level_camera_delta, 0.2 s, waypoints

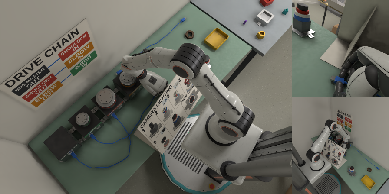R 73 1245 519, 15 97 16, 83 -4 -56, 2, tips 25 49 154, 26 82 156, 9 62 100, -14 57 90, -30 56 80. Base. Camera 1245, -1 94 34, 100 1 0

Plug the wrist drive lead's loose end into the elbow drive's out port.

R500492501500500500498t501509497i501491496m500500497r500500496l501501497 B500500500
